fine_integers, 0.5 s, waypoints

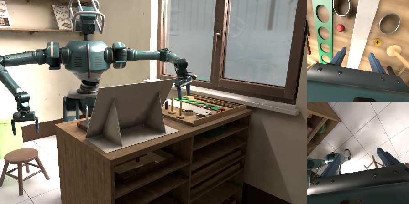R 281 -381 684, 0 0 -100, 0 -100 0, 110. L 381 575 879, -10 19 -98, 41 -89 -21, 68. Base. Camera 1867 -84 1244, -93 28 -25, 29 96 2
28128,-38099,68367,31416,-12,-3,11000,38111,57468,87944,-28687,-6284,819,6802,0,0,0

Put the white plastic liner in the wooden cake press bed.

28137,-38085,68386,31416,-12,0,11000,37659,58873,80895,-28663,-6296,682,6802,-2,0,0
